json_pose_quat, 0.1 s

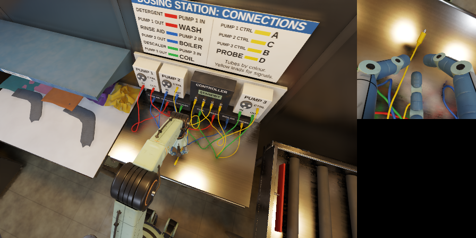R 459 -10 1015, -23 -6 -97, 9 99 -8, 23, tips 0 -19 146, 17 10 147, -17 10 147. Base. Camera 199 -141 1909, 44 20 -88, 38 -93 -2
{"arm": {"position": [0.459, -0.010, 1.015], "rotation": [0.114, -0.048, -0.992, 0.033], "gripper": 0.023, "thumb": [0.000, -0.019, 0.146], "index": [0.017, 0.010, 0.147], "middle": [-0.017, 0.010, 0.147]}, "base": [0.000, 0.000, 0.000]}

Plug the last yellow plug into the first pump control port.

{"arm": {"position": [0.449, -0.010, 1.001], "rotation": [0.166, 0.013, -0.986, 0.016], "index": [0.017, 0.010, 0.146]}}
